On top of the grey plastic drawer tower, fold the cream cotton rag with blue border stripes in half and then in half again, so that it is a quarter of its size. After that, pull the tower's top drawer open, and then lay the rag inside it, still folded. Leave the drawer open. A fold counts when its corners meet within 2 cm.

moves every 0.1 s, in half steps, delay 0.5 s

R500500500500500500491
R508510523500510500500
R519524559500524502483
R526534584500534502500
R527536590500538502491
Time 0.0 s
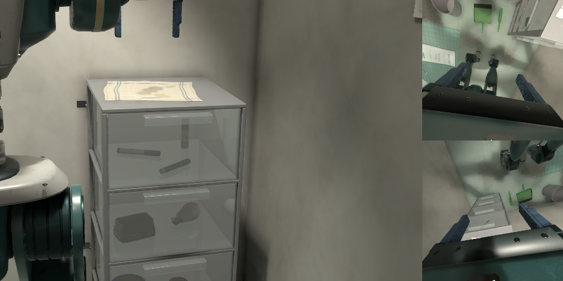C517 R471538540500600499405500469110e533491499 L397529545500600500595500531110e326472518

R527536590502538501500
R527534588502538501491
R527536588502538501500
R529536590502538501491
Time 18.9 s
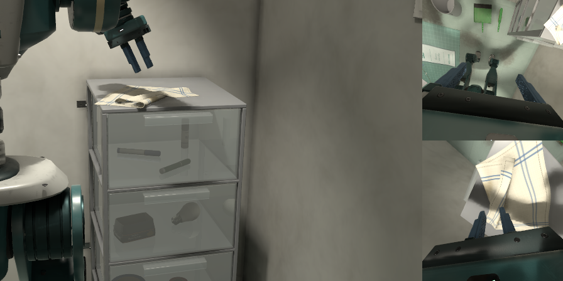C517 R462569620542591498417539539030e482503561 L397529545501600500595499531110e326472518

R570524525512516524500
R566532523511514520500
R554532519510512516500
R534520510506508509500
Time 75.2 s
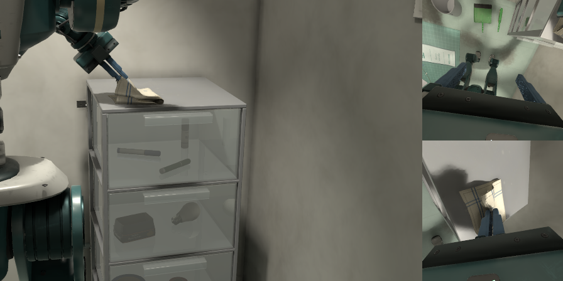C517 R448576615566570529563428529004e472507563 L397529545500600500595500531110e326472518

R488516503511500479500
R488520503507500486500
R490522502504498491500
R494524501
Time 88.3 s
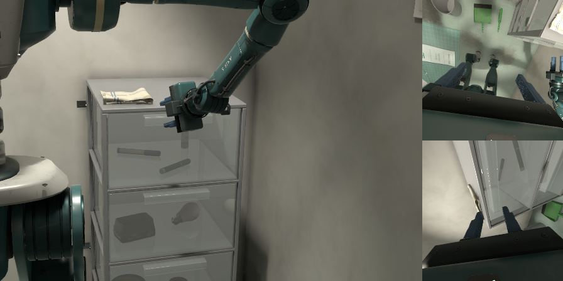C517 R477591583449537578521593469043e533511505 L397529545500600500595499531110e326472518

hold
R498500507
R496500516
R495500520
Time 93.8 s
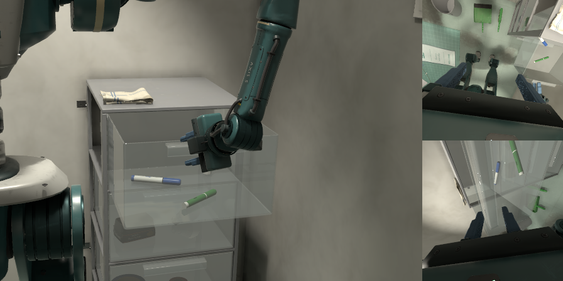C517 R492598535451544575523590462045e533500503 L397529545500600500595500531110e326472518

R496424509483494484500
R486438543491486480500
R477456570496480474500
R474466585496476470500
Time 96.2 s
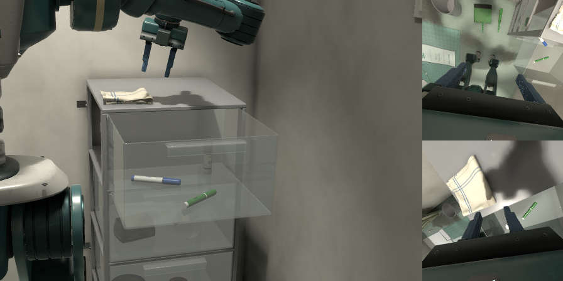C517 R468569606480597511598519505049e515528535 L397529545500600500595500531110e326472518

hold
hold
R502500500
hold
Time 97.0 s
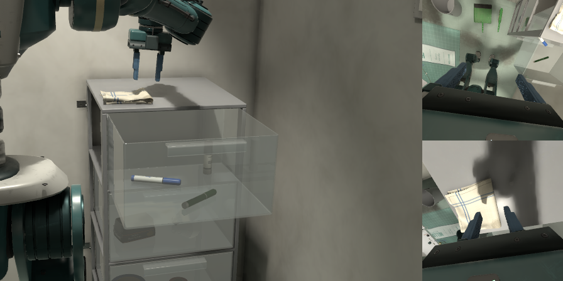C517 R461576622493600498596507526049e491530553 L397529545500600500595500531110e326472518

R500540500
R500530500
R500520500
R500512500
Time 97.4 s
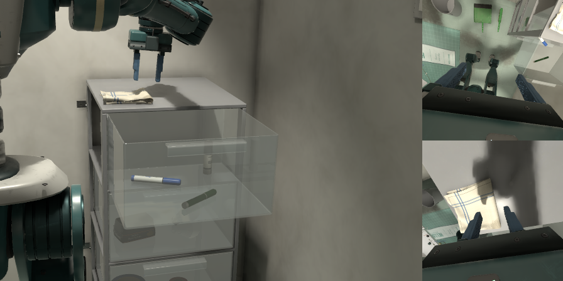C517 R461578622493600499596507526049e491530553 L397529545501600500595499531110e326472518

hold
hold
R496504499498500500500
R491506498498500500489
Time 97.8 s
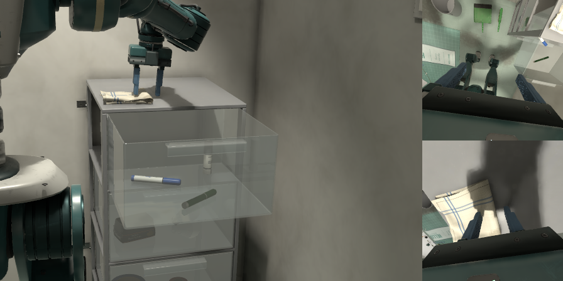C517 R461587622493600498596507526049e490533552 L397529545501600500595499531110e326472518

R485506498
R480506495500500502478
R480506495
R486506495498500500490
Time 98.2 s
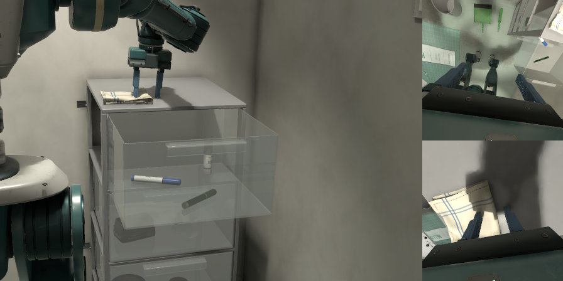C517 R461589622493600499596507526049e490534552 L397529545501600500595499531110e326472518

R487506497498498500490
R489506497500500500492
R493506498
hold
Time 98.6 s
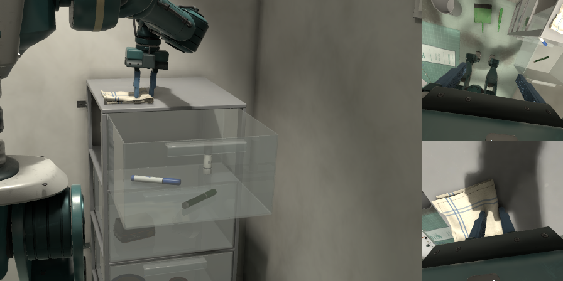C517 R458589622493600499596507526025e489534552 L397529545500600500595499531110e326472518

hold
R500506498498500500494
R500506498498500500494
hold
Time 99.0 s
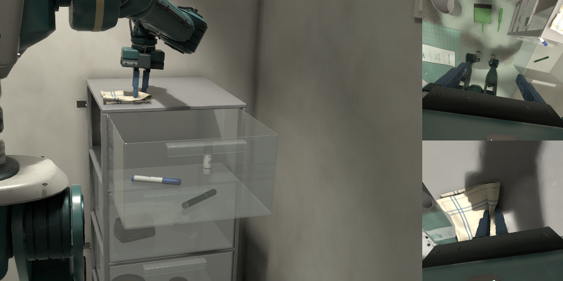C517 R456589621493600499596507526011e489534553 L397529545501600500595499531110e326472518

hold
R496494499
R491470498
R487448497
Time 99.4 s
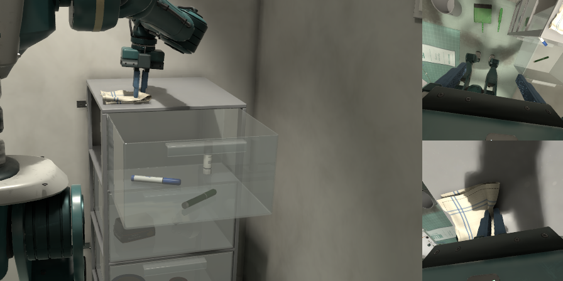C517 R456589621493600498596507526007e489534552 L397529545501600500595499531110e326472518

R486440495501498498500
R483438496
R478434495501498496500
R473430492501496496500
R471430491501496496500
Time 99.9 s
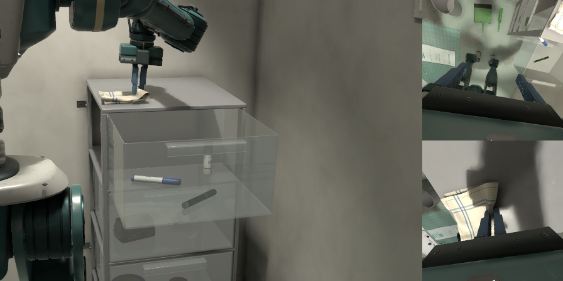C517 R455585621493600498596507526007e489534553 L397529545500600500595500531110e326472518

R471430493500496494500
R469430493500494494500e484460517
R478446493501496496500e491464513
R489472497e496478507
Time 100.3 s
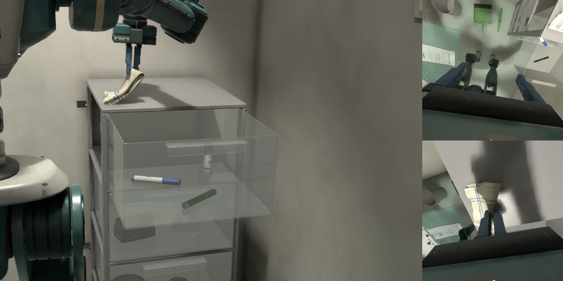C517 R451571620495600499596505527007e489529555 L397529545500600500595500531110e326472518

Re499494502
hold
hold
hold
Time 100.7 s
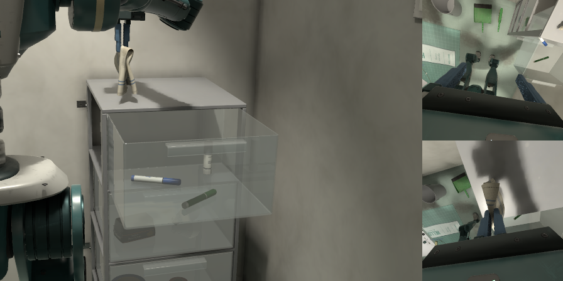C517 R444556618499600500595501531007e486522558 L397529545500600500595500531110e326472518

hold
hold
hold
hold
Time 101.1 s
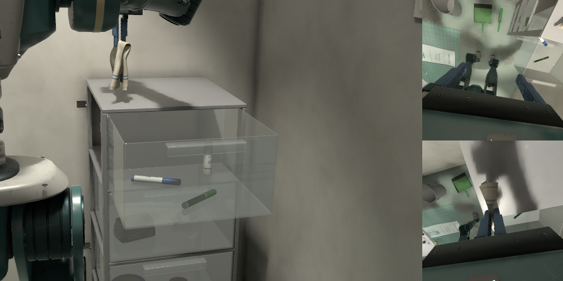C517 R444554618500600500595500531007e485520558 L397529545500600500595500531110e326472518

hold
hold
hold
hold
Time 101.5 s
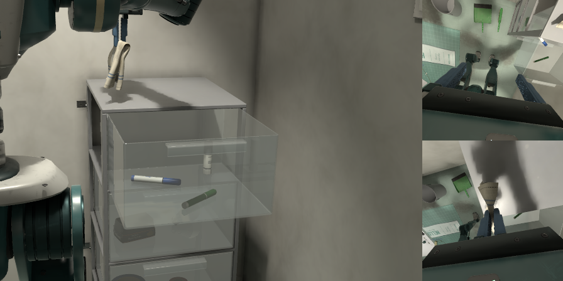C517 R444554618500600500595500531007e485520558 L397529545500600500595500531110e326472518

hold
hold
hold
hold
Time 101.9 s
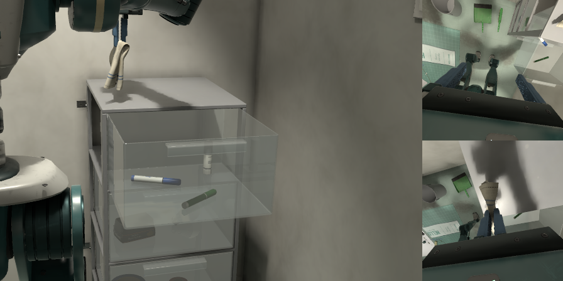C517 R444554618500600500595500531007e485520558 L397529545500600500595500531110e326472518

hold
hold
hold
hold
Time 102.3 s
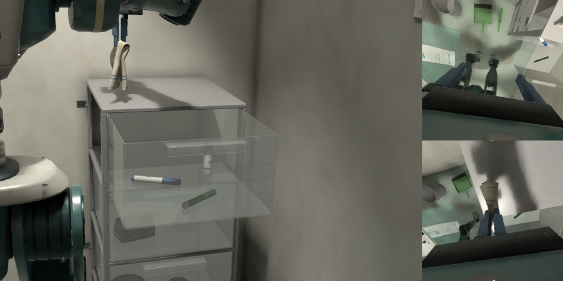C517 R444554618500600500595500531007e485520558 L397529545500600500595500531110e326472518

hold
hold
hold
hold
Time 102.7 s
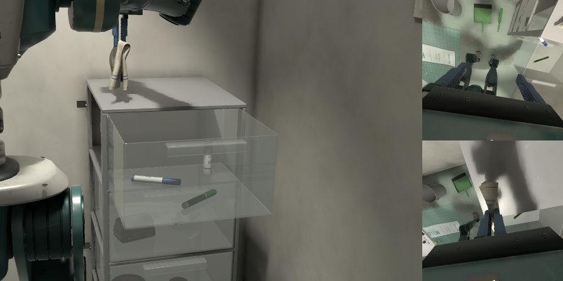C517 R444554618500600500595500531007e485520558 L397529545500600500595500531110e326472518

hold
hold
hold
hold
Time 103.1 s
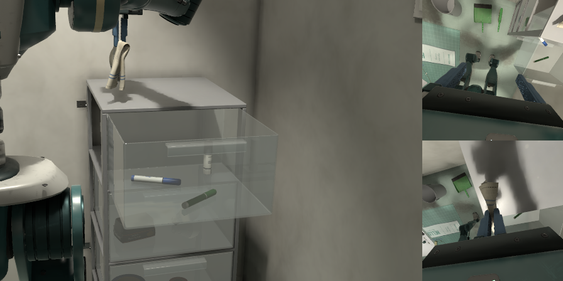C517 R444554618500600500595500531007e485520558 L397529545500600500595500531110e326472518

hold
hold
hold
hold
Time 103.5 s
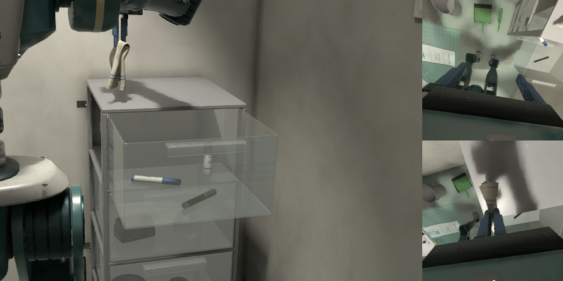C517 R444554618500600500595500531007e485520558 L397529545500600500595500531110e326472518

hold
hold
hold
hold
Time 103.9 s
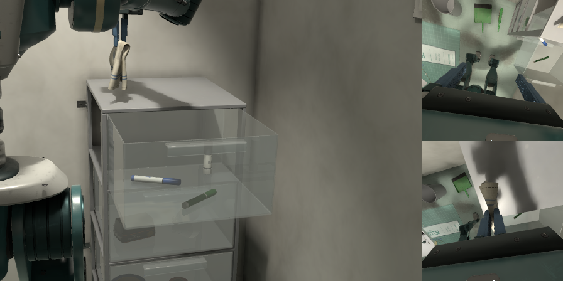C517 R444554618500600500595500531007e485520558 L397529545500600500595500531110e326472518

hold
hold
R514498465499500504500e545496480
R527498429498500509500e587488459
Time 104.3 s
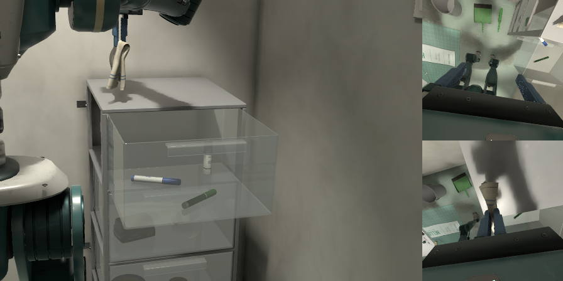C517 R444554618500600500595500531007e485520558 L397529545500600500595500531110e326472518

R536500413497500511500e594490449
R533502411495500512500
R531502412494500510500
R533498411496500509500
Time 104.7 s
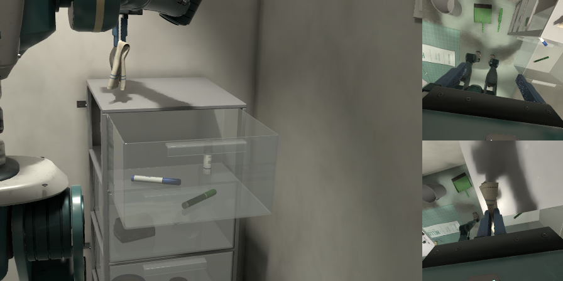C517 R444554617499600500595501531007e485520558 L397529545501600500595499531110e326472518

R534498413497500511500
R533500411495500512500
R531506412495498512500
R532516414495500514500
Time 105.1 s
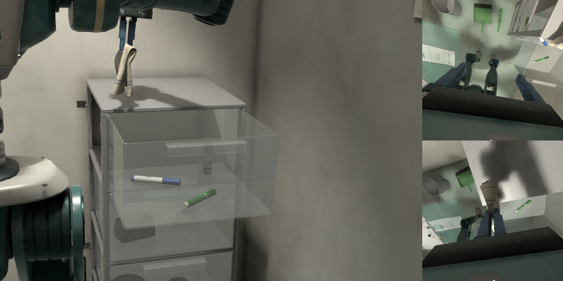C517 R451554599492600498595509531007e504518549 L397529545501600500595499531110e326472518

R524538424494500516500
R513562439492498518500
R503584462493498520500
R496596483493500520500
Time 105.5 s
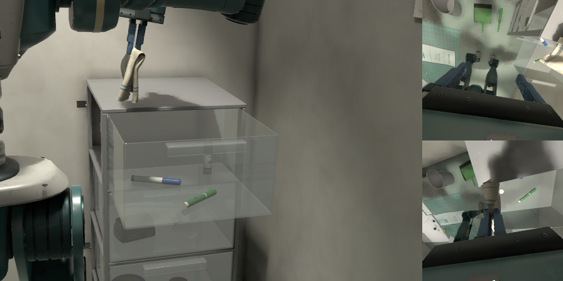C517 R458554580484599495594517531007e519516534 L397529545501600500595499531110e326472518

R492602494493500520500
R491602498495500520500
R489600499494500518500
R489600497494500518500
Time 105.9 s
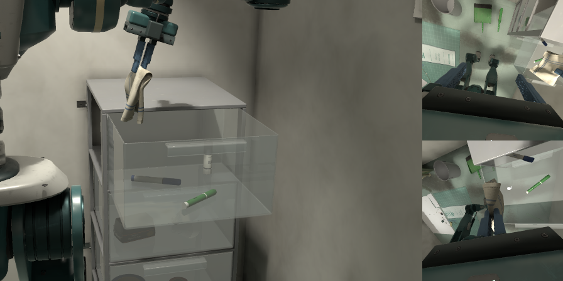C517 R462564565472595491591530530007e529508517 L397529545501600500595499531110e326472518

R491600498494500518500
R498596499496502517500
R509580502497502511500
R522562507499500504500
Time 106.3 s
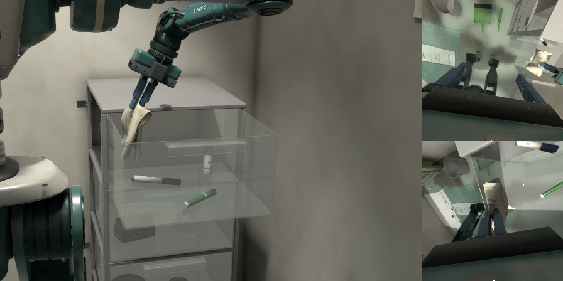C517 R461586564458589486585545528007e530510517 L397529545501600500595499531110e326472518

R529552509
R534548510
R536544511
R538542513
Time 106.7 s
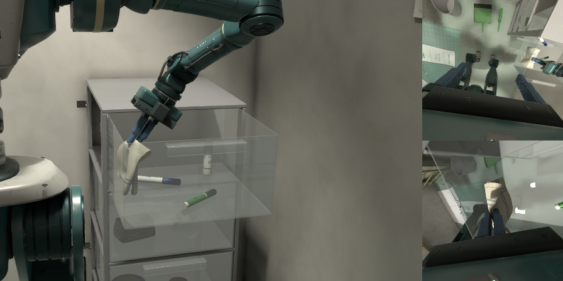C517 R459607563446582482578557525006e526520521 L397529545500600500595499531110e326472518

R538540513
R538540513
R536538511
R534536510
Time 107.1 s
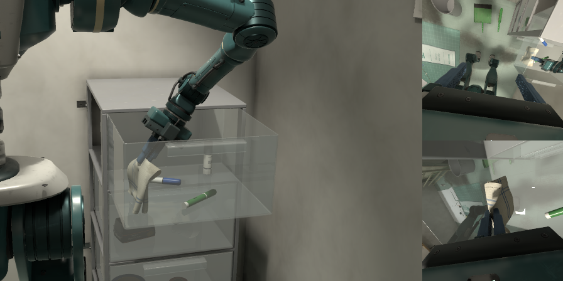C517 R466618565446582482578557526006e524526523 L397529545501600500595499531110e326472518

R532534511
R529534509
R527534508
R524530506
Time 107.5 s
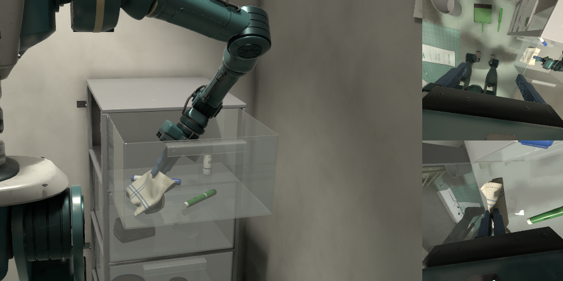C517 R474627568446582482578557526006e522531524 L397529545501600500595499531110e326472518

R516518504
R504506501500500500500
R500500500
hold
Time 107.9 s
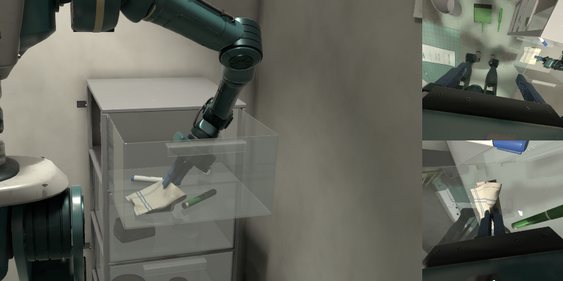C517 R480635570446582482578557526006e518537525 L397529545501600500595499531110e326472518

R500500500500500500506
hold
hold
hold
hold
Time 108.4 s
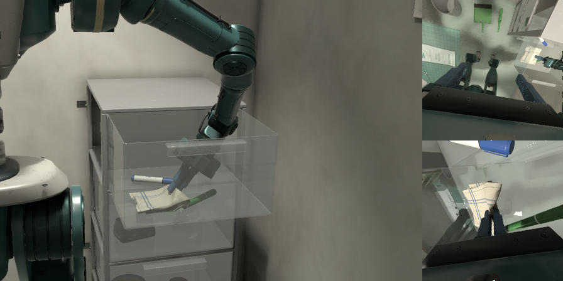C517 R483638571446582482578557526006e516541526 L397529545500600500595499531110e326472518

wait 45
R500500500500500500510
R500498500
R502494501500500500512
R507484502
R511472503
R518460506
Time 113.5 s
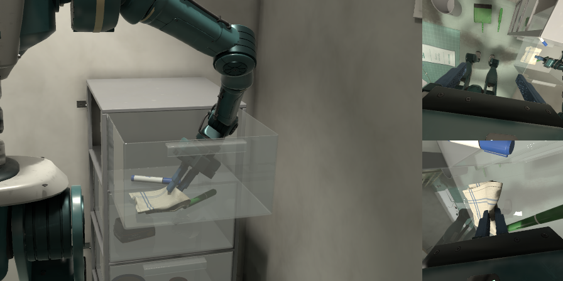C517 R483638571446582482578557526012e516541526 L397529545500600500595500531110e326472518

R516452506501500498500
R503442503505500486500
R489434497508500473500
R480424493509500469500
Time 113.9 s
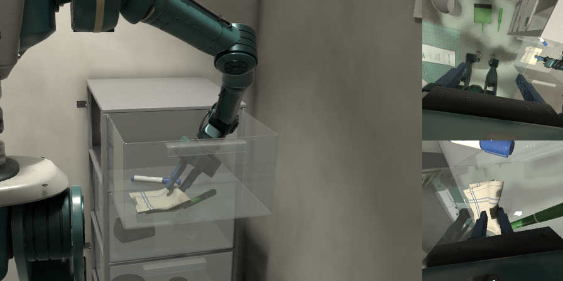C517 R483636571446582482578557526024e516540526 L397529545500600500595500531110e326472518

R478418493509500471505
R478414493510500473500
R478410493508500475506
R480408493507500478500
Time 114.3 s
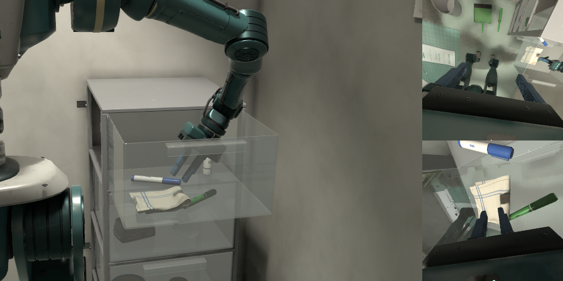C517 R486626572449584483580554527024e522531524 L397529545500600500595500531110e326472518

R480406493505502478503
R480408493505502478500
R480408493507500478504
R480408493507500478500
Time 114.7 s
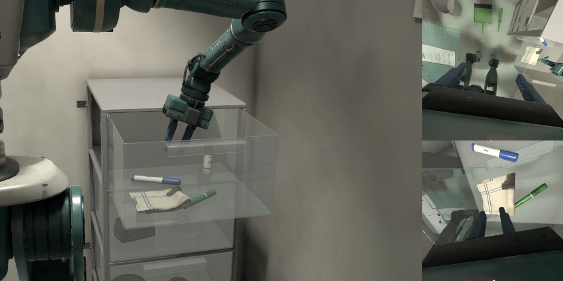C517 R482609570469595490590532530029e528516519 L397529545500600500595500531110e326472518

R480414493505500480500
R486448495503500487500
R495482497
hold
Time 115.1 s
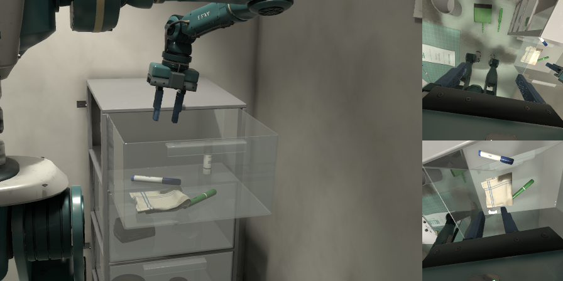C517 R477588569486599496594515531036e530509516 L397529545500600500595500531110e326472518

hold
hold
hold
R514542505499502504503
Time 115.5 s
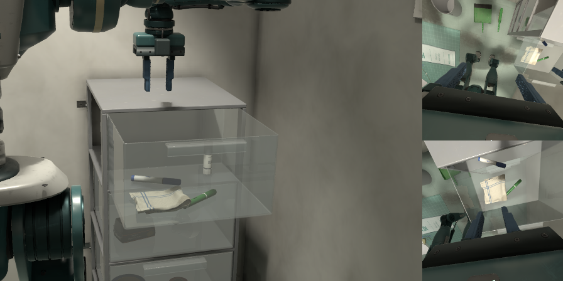C517 R474572568500600501595500531040e529509517 L397529545500600500595500531110e326472518

R530584511498504507505
R538602511498504507500
R535598510498504507500
R531596509499504504500
R525594510501504504500
